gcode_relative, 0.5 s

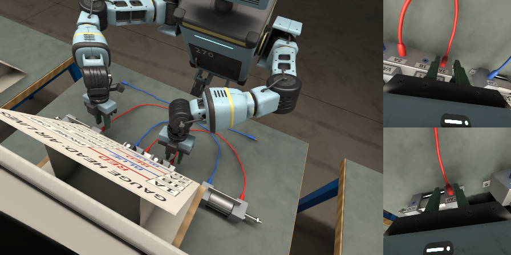R 626 -248 62, 22 -2 -98, 9 100 0, 34. L 630 66 64, 21 1 -98, -8 100 0, 34. Base. Camera 920 220 739, -54 -19 -82, -43 90 8

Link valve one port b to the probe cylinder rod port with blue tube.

T1 G91 G1 X-72.1 Y-27.8 Z23.1 A0.2 B0.0 C-19.4 S33.5
T2 G91 G1 X-71.4 Y60.4 Z23.8 A0.3 B0.2 C19.0 S33.6
